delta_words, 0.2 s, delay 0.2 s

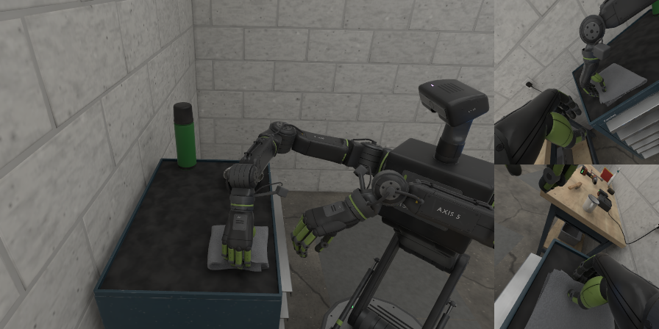R 12 647 631, 7 99 8, -16 9 -98, 14, tips 15 32 125, 21 62 125, 4 61 125, -12 61 122, -28 63 109. L 156 531 561, -17 99 0, 99 17 0, 26, tips 15 -26 124, 21 -67 125, 4 -68 126, -13 -68 122, -28 -70 109. Camera 673, 1 49 87, 100 -2 0

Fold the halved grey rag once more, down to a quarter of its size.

R away 3 close 14t500509500i500493500m500491500r500491500l500492500 L right 0 open 1t500501501i500500500m500500500r500501500l500500500
